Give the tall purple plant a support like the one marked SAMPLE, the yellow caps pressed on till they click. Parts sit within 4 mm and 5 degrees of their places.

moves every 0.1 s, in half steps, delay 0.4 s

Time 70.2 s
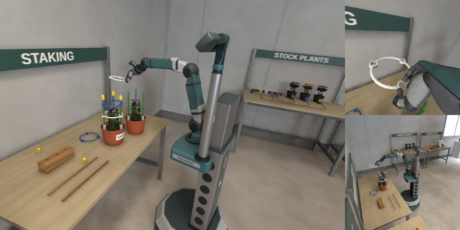C522 R416583602446582481467500594007t518528607i518563608m506537573e531542537

hold
hold
hold
R506500497
R521512490503494492500
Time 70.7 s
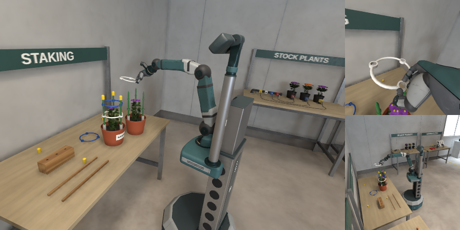C522 R436582600445582484472500596007t518528607i518563608m506537573e547542529

R543522481504490485500
R560524473507488482500
R561526471506486480500
R550524477505488482500
R536518485503490486500
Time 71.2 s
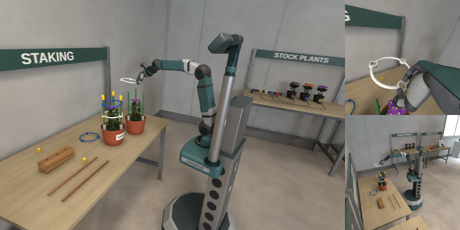C522 R437584599447583484470500595007t518528607i518563608m506537573e548542529

R518508493
R506502497
hold
R500500500
hold
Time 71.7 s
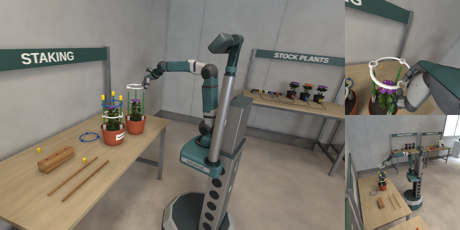C522 R452591593463591483459500591007t518528607i518563608m506537573e556540523

hold
R500518500499502501500
R499536501499504504500
R499544501
R500546500
R500548500
R500548500
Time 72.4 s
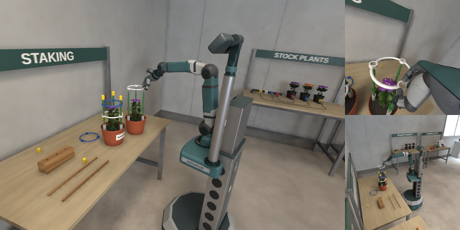C522 R453594593463591483460501592007t518528607i518563608m506537573e557540523

R500546500
R500540500
R501524501
hold
hold
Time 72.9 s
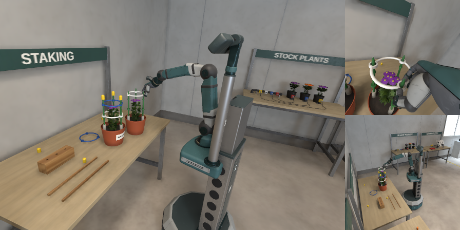C522 R452606593462591483461501592007t518528607i518563608m506537573e555540524

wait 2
R500500497500502503500
R500502497
R499508499
R500514500501500501500
R500510500
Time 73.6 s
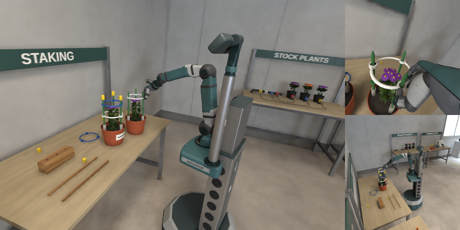C522 R452611593462591483461501592007t518528607i518563608m506537573e554540524

hold
hold
hold
hold
R500514500
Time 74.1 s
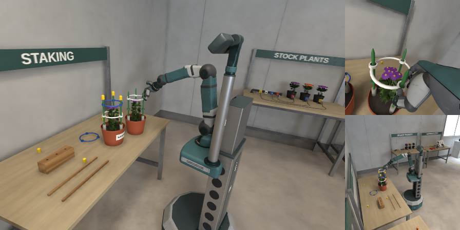C522 R452613592460590484462500592007t518528607i518563608m506537573e554540524

R500528500499500499500
R500538500
R501544501
R503548500
R500548500
R500548500
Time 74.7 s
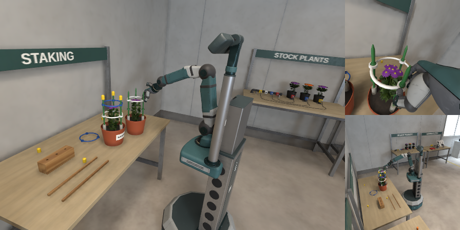C522 R452616593460590483462500592007t518528607i518563608m506537573e553540525

R500542500
R500526500
hold
hold
Rt501511495i502488494m500498502
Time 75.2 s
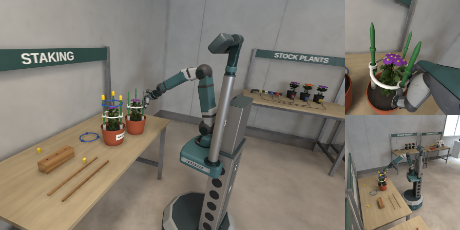C522 R452628593460590483462500592007t518528607i518563608m506537573e549542528

Rt500504498i501496498m500499501
Rt500499500i500501500m500501499
Rt500496500i500503500
Rt499495500i499505500
Rt499493501i499507500m500503501
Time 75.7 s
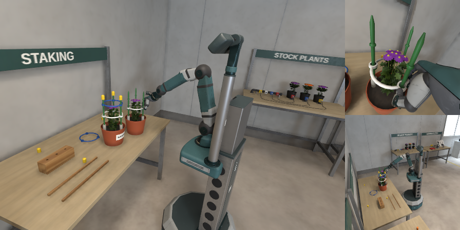C522 R452631593460590483462500592006t518528607i518563608m506536574e548542529

Rt499498499i499505499m501505502
Ri500502499
R500496500t500502499m500503501
R504478501500502500500m500502500
R511454506
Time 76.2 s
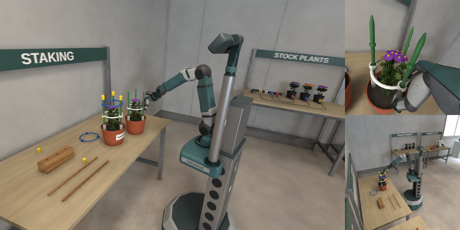C522 R452631593460590483462500592018t517522608i517570608m506539573e548542529

R524434513500506500500
R532424525500510503500
R533426543499516504500
R532434561497520506500
R530442571498520507500
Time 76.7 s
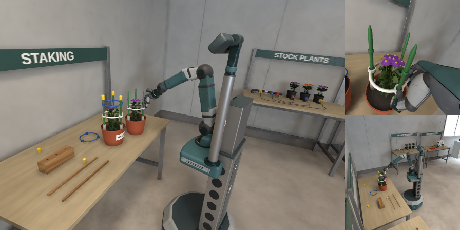C522 R454625593460590484463500593019t517523606i517571607m506543574e550541528

R528446575500522508500
R530446577500522508500
R528444578500522508500
R530444577500520508500
R530446577500520508500
